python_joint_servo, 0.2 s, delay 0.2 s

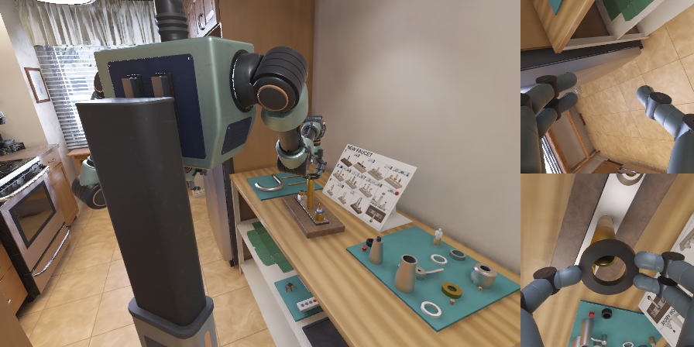R joints 37 -6 68 -6 -105 27, 597 -192 1063, -1 -2 -100, 91 -42 0, 47, tips 0 -32 131, 12 32 133, -12 32 133. L joints -23 18 120 0 -55 21, 459 327 1030, 69 13 -72, -71 -8 -70, 60, tips 0 39 145, 12 -38 147, -12 -38 146. Torso joints 935. Base. Camera -434 -426 1498, 84 40 -37, 42 -91 -5
right.servo_j([0.638, -0.107, 1.190, -0.110, -1.837, 0.466])
right.gripper.move(0.047)
right.move_thumb(0.000, -0.032, 0.131)
right.move_index(0.012, 0.032, 0.133)
right.move_middle(-0.012, 0.032, 0.133)
left.servo_j([-0.393, 0.322, 2.099, 0.007, -0.958, 0.374])
left.gripper.move(0.060)
left.move_thumb(0.000, 0.039, 0.145)
left.move_index(0.012, -0.038, 0.147)
left.move_middle(-0.012, -0.038, 0.146)
torso.move(0.935)
base.move(0.000, 0.000, 0.000)

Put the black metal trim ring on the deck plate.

right.servo_j([0.634, -0.132, 1.182, -0.130, -1.826, 0.477])
right.gripper.move(0.032)
right.move_thumb(0.000, -0.020, 0.126)
right.move_index(0.012, 0.022, 0.130)
right.move_middle(-0.012, 0.022, 0.130)
left.servo_j([-0.393, 0.323, 2.099, 0.008, -0.957, 0.374])
